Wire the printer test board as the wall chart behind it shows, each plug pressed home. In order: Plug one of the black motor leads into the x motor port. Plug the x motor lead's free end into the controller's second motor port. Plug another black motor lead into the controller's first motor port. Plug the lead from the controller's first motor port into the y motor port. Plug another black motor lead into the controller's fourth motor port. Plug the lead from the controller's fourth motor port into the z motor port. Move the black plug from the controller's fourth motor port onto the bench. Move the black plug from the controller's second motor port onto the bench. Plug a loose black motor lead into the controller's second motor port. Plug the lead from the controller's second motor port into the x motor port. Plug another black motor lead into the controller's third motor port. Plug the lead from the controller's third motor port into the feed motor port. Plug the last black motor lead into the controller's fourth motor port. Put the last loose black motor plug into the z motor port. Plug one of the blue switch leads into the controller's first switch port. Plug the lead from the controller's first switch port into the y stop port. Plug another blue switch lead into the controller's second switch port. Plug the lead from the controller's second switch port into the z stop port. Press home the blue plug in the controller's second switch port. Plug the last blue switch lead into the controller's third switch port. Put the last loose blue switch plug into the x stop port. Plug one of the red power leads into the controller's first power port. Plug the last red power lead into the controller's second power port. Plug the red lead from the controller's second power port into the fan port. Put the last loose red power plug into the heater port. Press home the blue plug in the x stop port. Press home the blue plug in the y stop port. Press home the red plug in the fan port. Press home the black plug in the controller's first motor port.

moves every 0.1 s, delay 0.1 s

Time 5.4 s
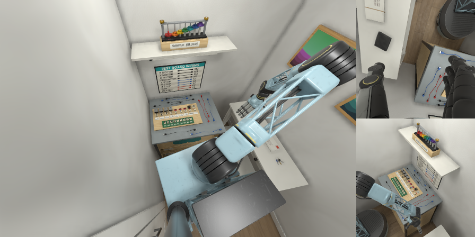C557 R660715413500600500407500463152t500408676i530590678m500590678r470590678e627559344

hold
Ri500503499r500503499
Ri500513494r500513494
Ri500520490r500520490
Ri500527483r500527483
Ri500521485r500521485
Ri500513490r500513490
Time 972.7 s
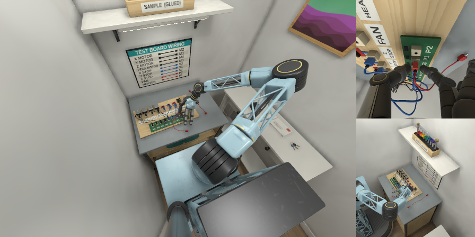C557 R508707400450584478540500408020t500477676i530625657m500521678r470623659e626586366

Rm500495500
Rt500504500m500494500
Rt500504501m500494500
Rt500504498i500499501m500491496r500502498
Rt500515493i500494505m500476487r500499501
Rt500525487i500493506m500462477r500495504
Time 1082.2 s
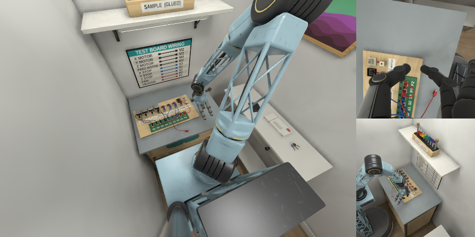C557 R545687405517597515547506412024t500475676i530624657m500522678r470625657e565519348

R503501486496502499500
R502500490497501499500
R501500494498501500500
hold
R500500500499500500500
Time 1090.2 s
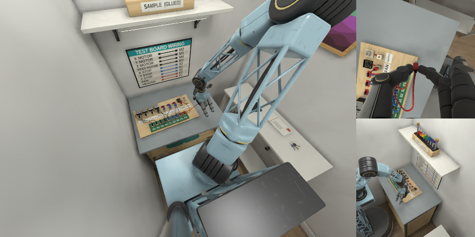C557 R546679404515598512561501421008t500483675i530601674m500515677r470604673e572516340

R498499522497486504500
R496500519497487504500
R496500515498489503500
R497499511499492502500
R497499508500495502500
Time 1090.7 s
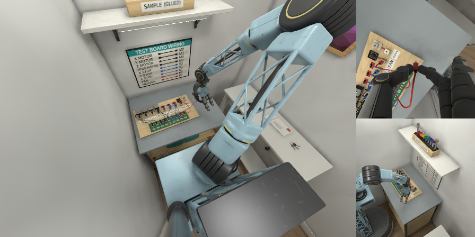C557 R544679414506599509578501437008t500484675i530601674m500515677r470604673e584523344

R498500504t500512495m500480491
R500500501500499501500t500507498m500487495
Rt500505498m500490496
hold
Rt500506498
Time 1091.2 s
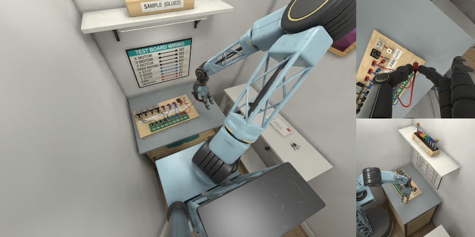C557 R544679415504599509580502440009t500483675i530601674m500515677r470604673e587525345

R498500503499498500500
R497501507498494500500
R495501512497490501500
R494501515497488502500t500507498m500489496
R493500516496487502500t500509497m500486495
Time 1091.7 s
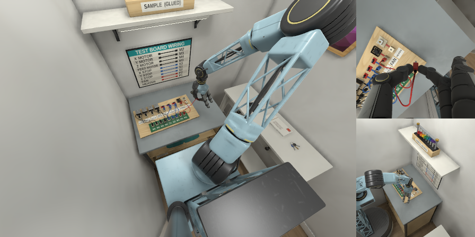C557 R542679420502600506587501450009t500482675i530601674m500515677r470604673e591530349

R493501516496486502500t500511496m500484493
R493501516496485502500t500512495m500481491
R493501515496486502500t500514494m500478490
R493501515496486501500t500515494m500476489
R492503516496486501500
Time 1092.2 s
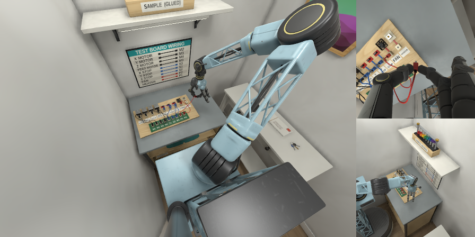C557 R539679427499600499596501471008t500483675i530601674m500515677r470604673e597539355

R491503515495486501500
R491503513494487501500
R490503512493488501500
R488503511493488500500
R487504510492487499500
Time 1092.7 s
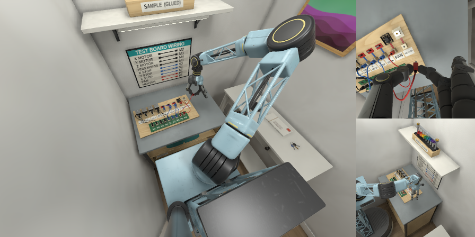C557 R534681434499599488600501495008t500483675i530601674m500515677r470604673e599550366

R486504509492487499500t500513494m500479490
R486505509492488499500t500515494m500476489
R487506509492488499500
R487508508492488499500t500513495m500479490
R488510507491488499500t500511495m500481491
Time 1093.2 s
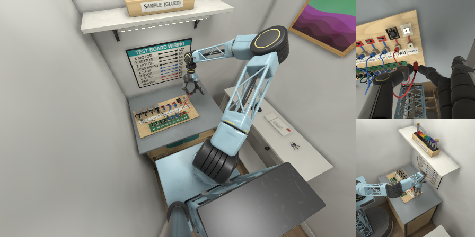C557 R526684438505596473598500519008t500483675i530601674m500515677r470604673e592564380

R489515506490489498500t500513495m500479490
R489522506489491497500t500515494m500476489
R490528506489492496500
R493529504490492496500
R497526502492495496500
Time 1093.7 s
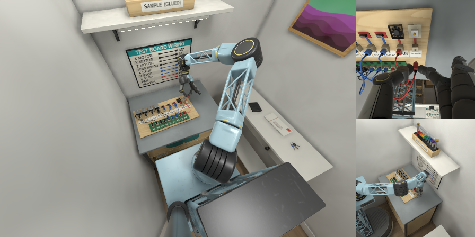C557 R522695441515589457594501535008t500483675i530601674m500515677r470604673e580581394

R499522501495497497500t500512495m500479491
R500516501497498498500t500507497m500487494
R500511500t500505498m500490496
R500505500
hold
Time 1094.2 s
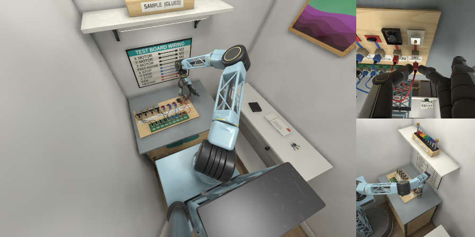C557 R522702441519586452592501538009t500482675i530601674m500515677r470604673e576588398

hold
R499502499
R498505499
R498506499
R498505500
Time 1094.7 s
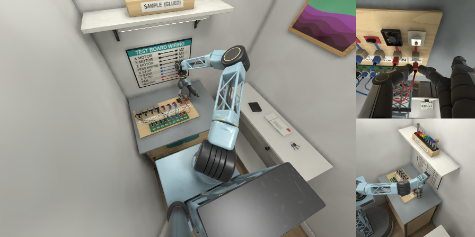C557 R521704441519586452592501538009t500482675i530601674m500515677r470604673e576589398

R499503500
R500503500
R500503500
R500502499
R500502499
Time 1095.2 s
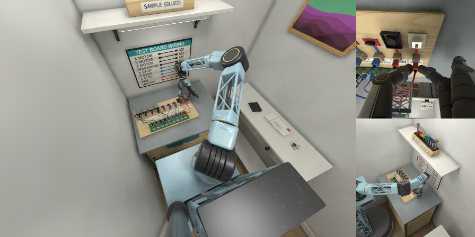C557 R521706441519586452592501538009t500482675i530601674m500515677r470604673e575590399

R500503500
R499504500
R499504499t500508497m500487494
Rt500510496i500507496m500485493
Rt500511496m500482493
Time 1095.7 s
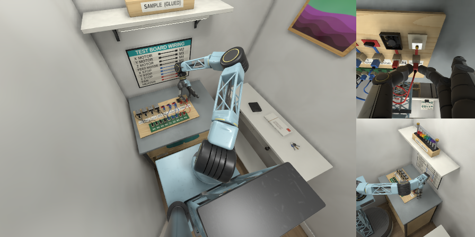C557 R521707441519586452592500538009t500482675i530601674m500515676r470604673e575591399

Rt500513495m500480491
Rt500514494m500478490
Rt500518492m500473486r500504497
Rt500522490m500467482
R501502500t500522489m500466481
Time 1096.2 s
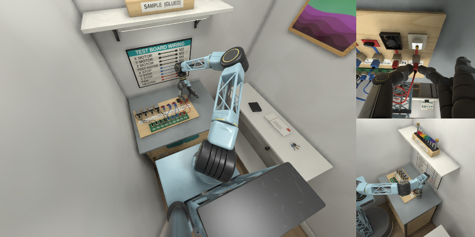C557 R521707441519586452592500538008t500483675i530607671m500514676r470604673e575591399

Rr500504497
R501503500
R501504500
R501505500
R501507499
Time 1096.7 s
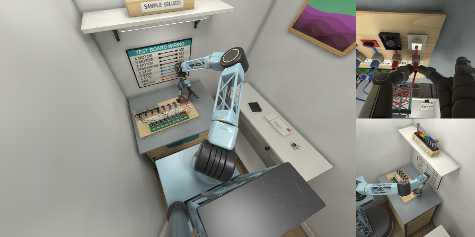C557 R521707441519586452592501538007t500484674i530607671m500514676r470602674e575591399

R501509499
R500509498
R500508499
hold
Rt500522490m500467483
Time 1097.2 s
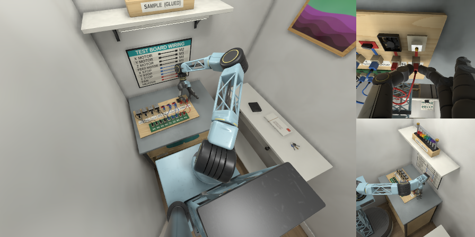C557 R521709441519586452592500538007t500484674i530607671m500514676r470602674e575592400

R500505499
R501503499
R501501499
R500500499
hold
hold
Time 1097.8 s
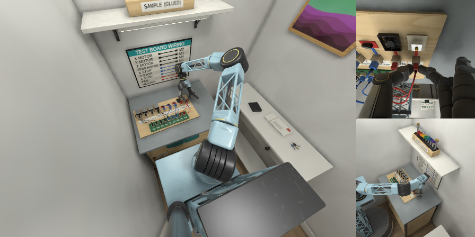C557 R521708440519586453592501538007t500484674i530607671m500515676r470602674e576591399

hold
R500502500
R500504499
R501505499
R501506500
hold
R500506500
R500505500
R500504500
R500503500
R500503500499500500500t500517493i500501499m500474488r500505497
R500502500t500506498i500501500m500491497r500502499
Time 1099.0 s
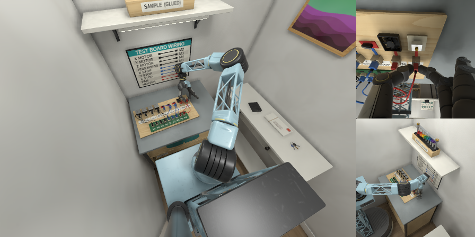C557 R521708441519586452592500538007t500484674i530607671m500515676r470602674e575592400

Rt500499500m500500501r500501500
Ri500501499m500501500r500499500
hold
Rt500500499m500500499r500497502
Rt500498500i500502499m500501500r500501500
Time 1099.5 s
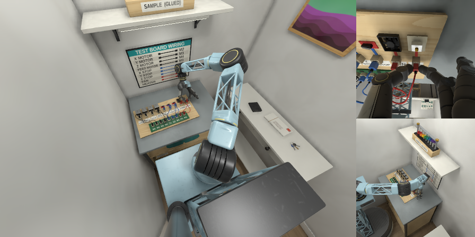C557 R521709440519585452592501538012t500482675i530606671m500517677r470601674e575592399

R500500501m500501500r500502499
Rt500498500i500503498r500505497
Rt500499500
Ri500502499r500505497
Rt500499501i500508494m500501501r500509494
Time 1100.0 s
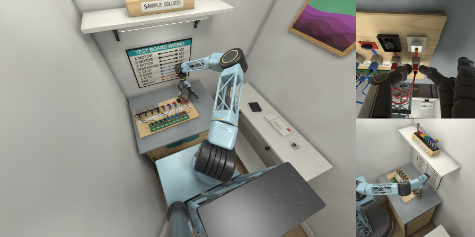C557 R521709441519585452592501538015t500480675i530610669m500518677r470605672e575592400

Rt500498501i500509493m500502501r500511492
R500499500i500510492r500508494
Ri500509493r500511491
R499498501t500499500i500507493
R499496503r500509493
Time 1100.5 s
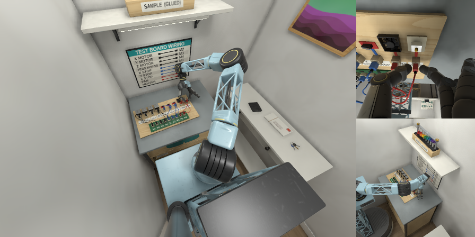C557 R521709441519585452592501538018t500478676i530620661m500519678r470617664e575592400

R498493505i500505496
R497489506i500503497r500504496
R496485507t500498500m500502500
R496480508i500505496
R496477510i500503497
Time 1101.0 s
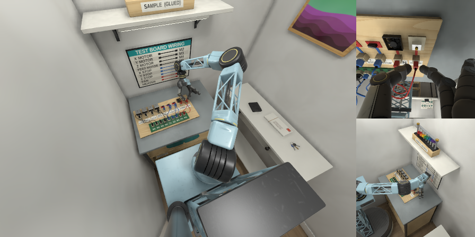C557 R519703444519585452592501538020t500477676i530619662m500520678r470624657e573590399

R493479509501499500500
R488485506502499500500i500505496
R479488501503499500500i500503497
R470489497503499500500
R464492492i500505496
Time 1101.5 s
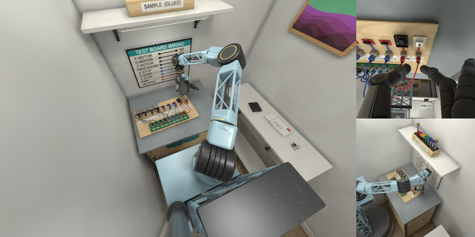C557 R513694447520587455592500539022t500476676i530619662m500521678r470625657e568585399

R461496488i500505496
R461498485
R461498484i500504496
R462499483
R463501483
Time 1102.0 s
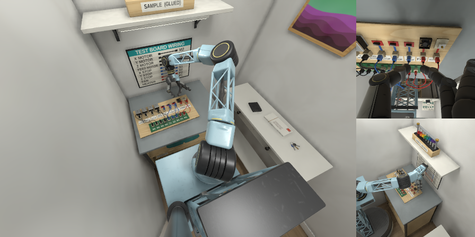C557 R495692441520587456592499540022t500476676i530623659m500521678r470625657e560584401

R464502484
R464502485
R466502484500500501500
R469504482
R477510476
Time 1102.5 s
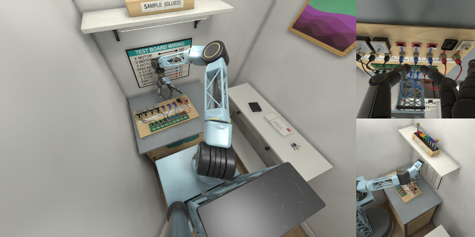C557 R476693432520587456592499540022t500476676i530625657m500521678r470625657e549585403

R483516472
R493520476
R500520484
R504517491
R503512494
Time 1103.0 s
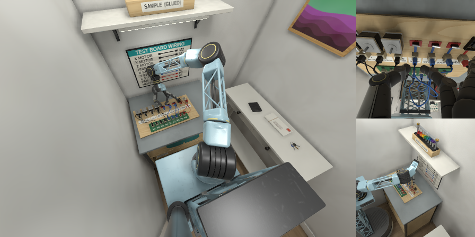C557 R469701421520587456592499540022t500476676i530625657m500521678r470625657e546588404

R502506497
hold
hold
R500500500
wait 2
R500504498
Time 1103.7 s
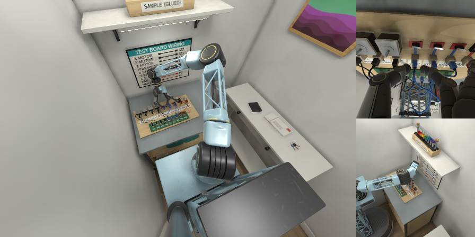C557 R470705419520587456592500540022t500476676i530625657m500521678r470625657e547589404

R500508496t500501500m500499500
R501509495t500503499i500499501m500495499r500499501
R501507496t500501500i500501500m500499500r500500501
R501504497t500504499i500499501m500495498r500499501
Rt500500501i500499500m500502501r500499500
